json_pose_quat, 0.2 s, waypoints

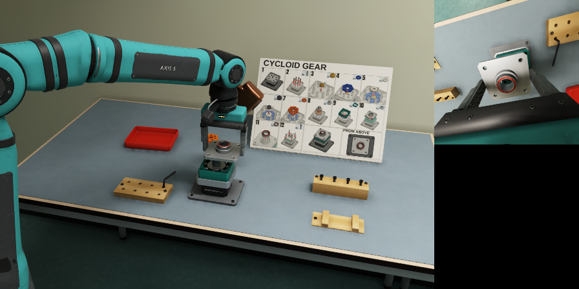R 539 -412 145, 0 0 -100, 11 99 0, 92. Camera -499 -557 749, 86 14 -49, 15 -99 -1
{"arm": {"position": [0.539, -0.412, 0.145], "rotation": [0.002, -0.054, -0.999, -0.001], "gripper": 0.092}}

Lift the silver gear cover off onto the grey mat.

{"arm": {"position": [0.532, -0.455, 0.144], "rotation": [0.003, -0.054, -0.999, 0.000], "gripper": 0.075}}
